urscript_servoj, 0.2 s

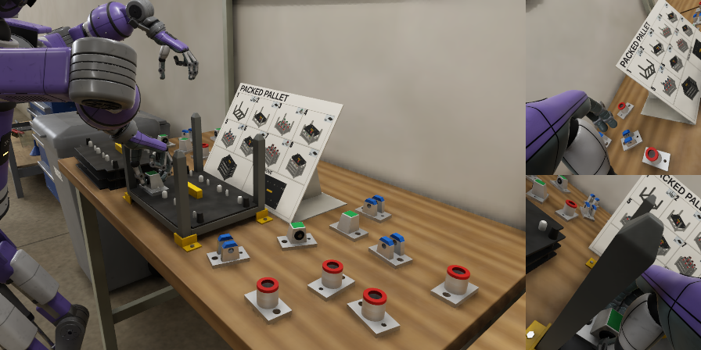R joints 117 26 -116 136 35 -69 96, 361 21 72, 2 1 -100, 86 50 2, 33, tips 15 23 124, 23 71 125, 6 71 125, -10 43 56. L joints 99 93 -55 112 93 -73 9, 425 400 276, 1 0 -100, -98 20 -1, 79, tips 15 1 124, 24 -91 126, 6 -95 125, -10 -40 66. Torso joints 466. Base. Camera 482 -972 451, 15 92 -36, 99 -16 0
servoj([2.0450, 0.4567, -2.0248, 2.3741, 0.6094, -1.2130, 1.6696]) # right
rq_move(167) # right
set_thumb([0.015, 0.023, 0.124]) # right
set_index([0.023, 0.071, 0.125]) # right
set_middle([0.006, 0.071, 0.125]) # right
set_ring([-0.010, 0.043, 0.056]) # right
servoj([1.7213, 1.6301, -0.9602, 1.9627, 1.6306, -1.2706, 0.1645]) # left
rq_move(45) # left
set_thumb([0.015, 0.001, 0.124]) # left
set_index([0.024, -0.091, 0.126]) # left
set_middle([0.006, -0.095, 0.125]) # left
set_ring([-0.010, -0.040, 0.066]) # left
set_torso([0.466])
set_base([0.000, 0.000, 0.0000])

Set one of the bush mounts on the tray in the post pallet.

servoj([2.0682, 0.4659, -2.0060, 2.3871, 0.6458, -1.2145, 1.6578]) # right
rq_move(160) # right
set_thumb([0.015, 0.021, 0.124]) # right
set_index([0.023, 0.072, 0.125]) # right
set_middle([0.006, 0.072, 0.125]) # right
servoj([1.6455, 1.6057, -1.0189, 1.8635, 1.5265, -1.1615, 0.2056]) # left
rq_move(98) # left
set_thumb([0.015, -0.010, 0.124]) # left
set_index([0.024, -0.080, 0.126]) # left
set_middle([0.006, -0.083, 0.125]) # left
set_base([0.000, 0.000, 0.0002])
